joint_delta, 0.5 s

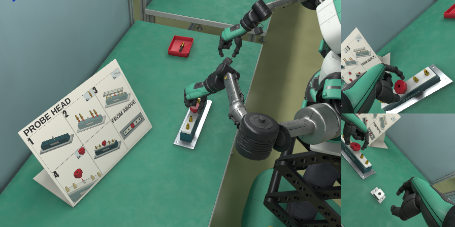R joints 102 64 -84 128 -110 70 -132, 467 -140 142, 0 0 -100, 94 34 0, 19, tips 15 23 124, 15 71 126, 6 43 74, -10 41 66, -21 39 59. L joints 120 53 -113 123 60 -69 82, 501 149 90, 0 0 -100, -100 -7 0, 16, tips -4 -25 124, 34 -68 125, 6 -44 70, -10 -40 62, -22 -41 56. Torso joints 220. Base. Camera 203 1074 1036, 28 -64 -71, -92 -40 0

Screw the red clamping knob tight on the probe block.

R500500500500500500500499t500500500i500499500m500500500r500500500l500500500 L499500500499500501500497t521496499i481504499m500500500r500500500l501500499 B500500500
